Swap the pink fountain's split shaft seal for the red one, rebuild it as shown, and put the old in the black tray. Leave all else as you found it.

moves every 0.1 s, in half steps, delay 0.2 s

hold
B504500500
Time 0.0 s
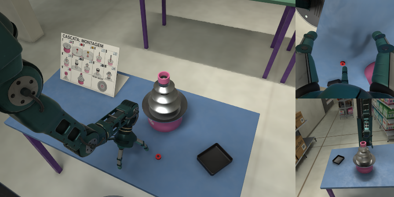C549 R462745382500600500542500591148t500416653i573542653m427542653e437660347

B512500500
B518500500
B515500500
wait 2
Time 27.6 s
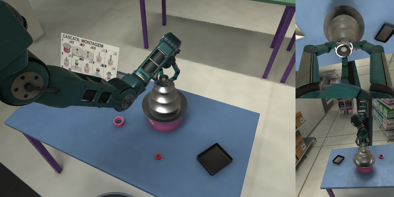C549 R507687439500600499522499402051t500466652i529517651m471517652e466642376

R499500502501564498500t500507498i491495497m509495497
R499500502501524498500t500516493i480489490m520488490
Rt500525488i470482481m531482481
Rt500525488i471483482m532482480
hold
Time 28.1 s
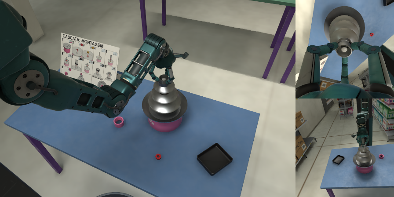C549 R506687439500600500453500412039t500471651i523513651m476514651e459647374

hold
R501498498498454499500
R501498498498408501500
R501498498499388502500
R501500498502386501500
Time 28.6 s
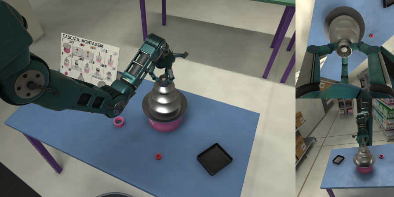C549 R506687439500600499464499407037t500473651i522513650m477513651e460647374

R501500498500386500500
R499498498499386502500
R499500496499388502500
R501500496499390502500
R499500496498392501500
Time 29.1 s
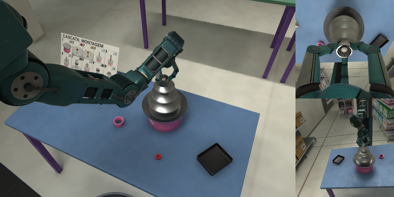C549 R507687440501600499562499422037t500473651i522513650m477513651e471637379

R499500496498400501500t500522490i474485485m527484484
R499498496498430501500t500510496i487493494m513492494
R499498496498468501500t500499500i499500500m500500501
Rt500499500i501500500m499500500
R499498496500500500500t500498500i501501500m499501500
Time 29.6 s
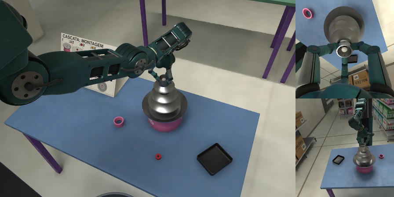C549 R507687440501600500600499498037t500473651i522513650m477513651e480617391

R499500496500526500500t500498500m498501500
R501500498500564500500t500497500i502501500m497502500
R501502498500590500500t500497500
R499500498500602500500
R498500499500610500500t500500499
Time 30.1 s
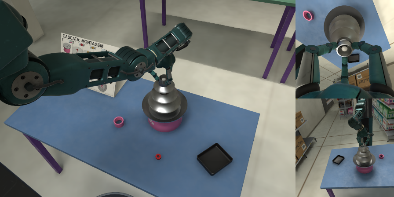C549 R507686439501600500598499480044t500469651i525515651m474515651e478623388

R498500499500612500500t500500501i502501500m498501500
R498500499500612500500t500499501i503502501m497502501
R498500501501610498500t500498501
R498500501501612498500t500502501i498499501m503498501
R498500499500612500500t500508501i492496501m509495501
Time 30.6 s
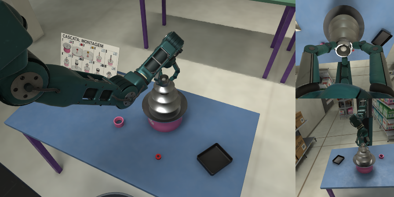C549 R507686439500600499536499407049t500467652i528516651m471517652e468641377

R498500499502594501500t500502500i497499500m503498499
R499500502501552498500t500511496i487492495m513492494
Rt500520491i477487487m524486487
Rt500528486i468482479m532481479
Rt500526487m531482480
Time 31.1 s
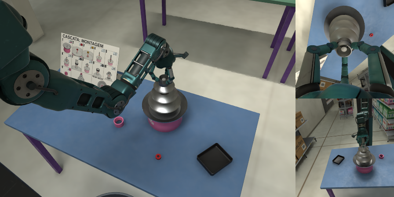C549 R506686439499600500454499411041t500470652i524514652m475514652e459647374

R501498498500482500500i470483481
R501498498500440500500t500525488
R501498498500404500500
R501498498500390500500
R501498498499388502500
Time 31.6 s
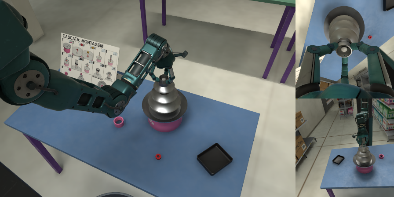C549 R506687439500600499471499404037t500472651i522513651m477513651e461646374

R501498498499386502500
R501498498499386502500
R501498498499386502500
R499498498499388502500
R499498498499396502500
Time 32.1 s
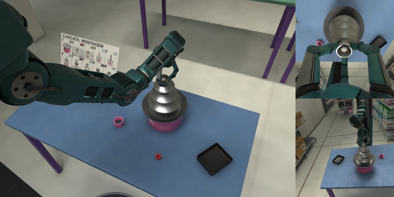C549 R507686440501600499566498425037t500472651i522513651m477513651e472636380

R499500498499406502500t500519492i477487487m524486488
R499498496499442502500t500507498i491495497m509495497
R499498496498478499500t500499500i500500501m499500500
R499498496498496499500t500499500i501500500
R499500498500506500500t500498500i501500500m498501500
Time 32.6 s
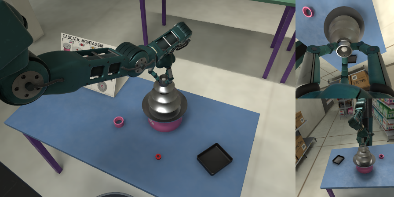C549 R507686440501600501600499500037t500472651i522513651m477513651e480617391

R499502498500538500500t500498500i501500499m498501500
R499502498500574500500t500495500i504502499m495503500
R499500498500596500500t500495501i506504500m495503501
R498500499500606500500i507504501m495503501
R498500499502610501500i504502501
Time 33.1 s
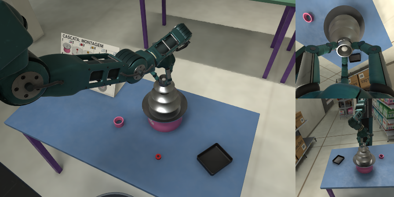C549 R507686439501600500597499475045t500468652i526515651m474515651e478624387

R498500501502612501500
R499500502500612500500
R499500502500612500500t500501500
R500500500500612500500t500506500i495497500m505497500
R498500499500612500500t500511500i490494500m510494500
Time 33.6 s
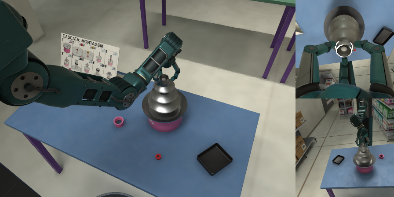C549 R507686439500600499530499405055t500464652i532518652m469518652e467641376

R499500502501582498500t500507500
R499500502501538498500t500507498i492495497m508495497
Rt500515492i483490490m519489489
Rt500525487i471483481m531482480
Rt500523488i473485483m529483482
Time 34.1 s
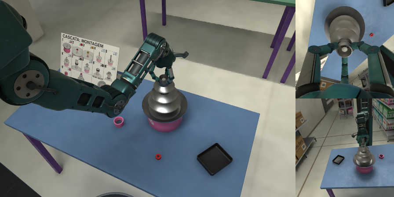C549 R507686440499600500453500412040t500471653i524514652m475514653e459647374

Rt500525488i471483482m531482480
R501498498500488500500t500524488
R501498498500450500500
R501498498498410499500i472484482
R501498498500390500500
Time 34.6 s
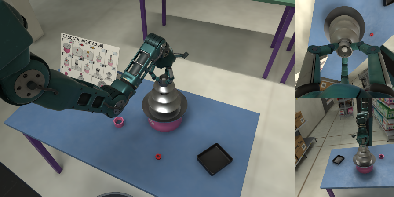C549 R507687440500600500456499410037t500473651i523513650m476514651e459647374

R501498498500386500500
R501498498500386500500
R501498498499386502500
R501498496499388502500
R501498496499388502500
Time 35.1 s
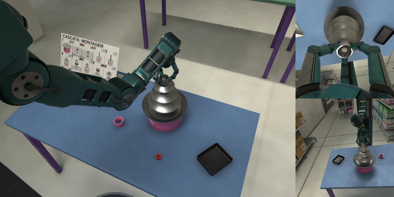C549 R507687440502600499546498411037t500473651i523513650m477514651e469640378

R501498496499394502500
R501498496499402502500t500521491i475486486m526485485
R501498496498434501500t500509496i489494495m512493495
R501496496498470499500t500499500i500500501m500500501
Rt500499500i501500500m499501500
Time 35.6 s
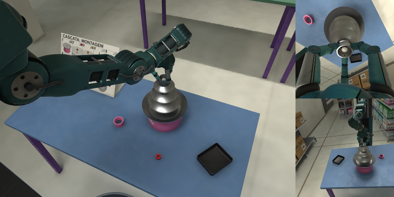C549 R507686440501600501599499489037t500473651i523513650m477513651e479620389

R501498496500500500500t500499500i501501500m499501500
R501500496500532500500t500499499i501501499m498501499
R501500498500570500500t500496500i503502500m496502500
R499502498500596500500t500495500i505503500m495503500
R499500498500606500500t500494501i505503501m495503501
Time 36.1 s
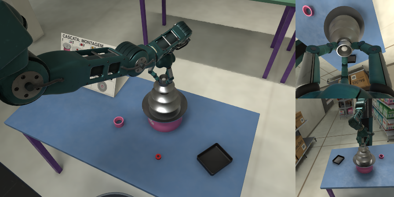C549 R507686440501600500600499493042t500470652i525514651m475514651e479619390

R497500497499610502500t500496501
R496500499499612502500t500499501i502501501
R498502499500614500500
R498502499501612498500
R498502499501610498500t500505500i496498500m504498500
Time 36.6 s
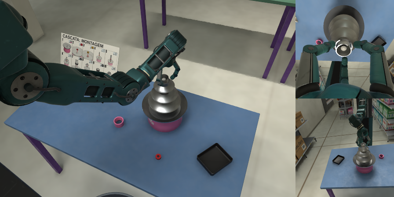C549 R507686439500600499551499414055t500463652i530517652m469518652e470638378

R498502501500610500500t500510500i491495500m509495500
R498500501502588501500t500503499i496498499m504498499
R499500502501544498500t500511496i486492495m514492495
Rt500520491i476486487m524486487
Rt500527487i469482480m531482480
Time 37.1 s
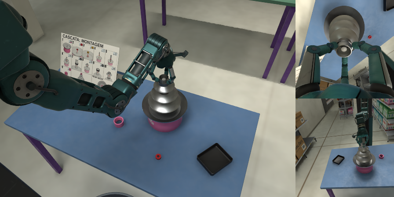C549 R506686439499600500458499409043t500469653i525514652m475515652e460647374

Ri471483482
Ri472484482m530483481
R500498500500492500500
R501498498500454500500t500524489
R501498498500412500500
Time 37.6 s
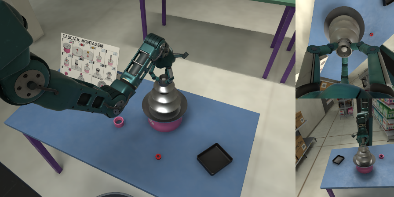C549 R506686439500600499453499412037t500472651i522513650m477513650e459647374

R500498500500392500500
R499498498499388502500
R499498498499388502500
R499498498499388502500
R499498498499388502500
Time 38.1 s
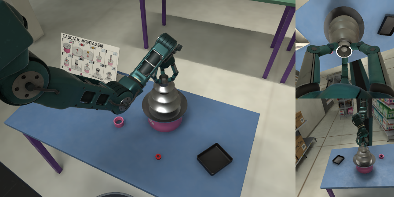C549 R507686439501600499525499403037t500472651i522513650m477513650e466642376

R499498496499388502500
R499498496499390502500
R499500498498398499500t500520492i476486487m524486487
R497498495498432499500t500508497i490494496m510494496
R497498495498472501500t500499500i500500501m500500501
